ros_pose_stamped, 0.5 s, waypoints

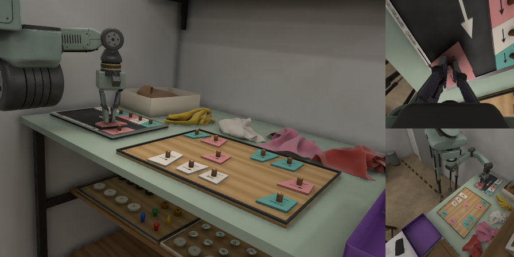R 458 337 51, 0 0 -100, 100 2 0, 11. Base. Camera 248 -710 319, 43 86 -26, 90 -42 9
pose: {position: {x: 0.4579, y: 0.3366, z: 0.0507}, orientation: {x: 0.699, y: 0.716, z: -0.001, w: 0.000}}
gripper: {position: 0.0106}
base: {forward: 0.0000, left: 0.0000, turn_left: 0.000}

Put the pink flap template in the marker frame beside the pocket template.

pose: {position: {x: 0.4570, y: 0.3381, z: 0.0441}, orientation: {x: 0.698, y: 0.716, z: -0.001, w: -0.001}}
gripper: {position: 0.0077}
base: {forward: -0.0002, left: -0.0002, turn_left: 0.000}
